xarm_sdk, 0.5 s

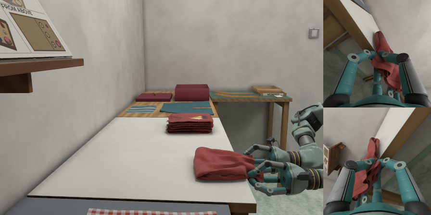R 632 -56 1, 100 2 -1, -1 0 -100, 3, tips 0 -12 144, 6 4 142, -8 6 143. L 632 85 0, 100 2 0, 0 0 100, 4, tips 0 11 144, 8 -4 143, -9 -5 143. Base. Camera 819 861 368, 10 -98 -20, -100 -9 -2
right.set_servo_cartesian([632.2, -56.1, 0.7, -90.3, 0.2, -88.9])
right.set_gripper_position(20)
right.move_thumb(0.0, -11.9, 144.3)
right.move_index(6.1, 3.5, 142.3)
right.move_middle(-8.2, 5.8, 143.2)
left.set_servo_cartesian([632.1, 84.7, 0.3, 90.1, -0.2, 90.9])
left.set_gripper_position(24)
left.move_thumb(0.0, 11.1, 144.3)
left.move_index(7.8, -4.3, 142.6)
left.move_middle(-8.6, -4.8, 142.8)
base.move(0.0, 0.0, 0.0)

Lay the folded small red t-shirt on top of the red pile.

right.set_servo_cartesian([633.2, -56.4, 9.7, -91.0, 0.0, -89.0])
right.set_gripper_position(35)
right.move_thumb(0.0, 5.0, 134.7)
right.move_index(-12.5, -7.5, 127.9)
right.move_middle(12.6, -7.1, 127.9)
left.set_servo_cartesian([632.5, 85.3, 8.6, 91.3, 0.1, 90.9])
left.set_gripper_position(29)
left.move_thumb(0.0, -5.8, 134.4)
left.move_index(-11.0, 6.5, 129.4)
left.move_middle(11.5, 6.7, 128.0)
base.move(0.0, -0.1, 0.0)
